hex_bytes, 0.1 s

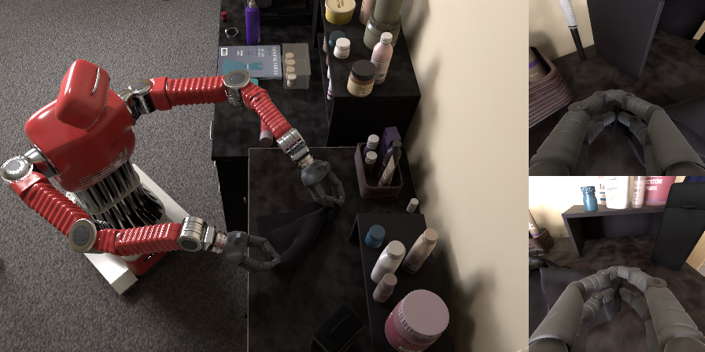R 18 1185 516, 91 38 -16, -17 0 -99, 0, tips 18 -4 146, 18 6 147, -18 7 146, -18 -9 145. L 222 1246 744, 61 54 -58, -69 0 -72, 0, tips 19 3 148, 18 -6 149, -18 -9 147, -18 9 147. Camera 1300, 0 83 56, 100 0 0

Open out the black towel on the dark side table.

7F5807809800800800FFF800800800800800800800800800800800800800800800800800800FFF800800800800800800800800800800800800
